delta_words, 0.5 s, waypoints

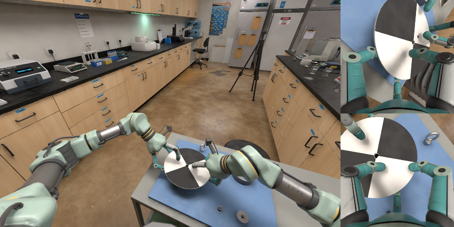R 138 509 371, -32 79 53, 94 31 12, 56, tips 0 -36 138, 31 18 137, -31 18 137. L 12 519 407, 65 71 -28, 65 -71 -28, 56, tips 0 36 137, 31 -18 138, -31 -18 137. Base. Camera 597, 0 55 84, 100 0 0

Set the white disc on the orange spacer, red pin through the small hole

R right 1 up 1 close 1t500500500i500500500m501499499 L right 1 up 1 near 1 tipaway 0 close 1t500500499i500500500m500499501 B500500500
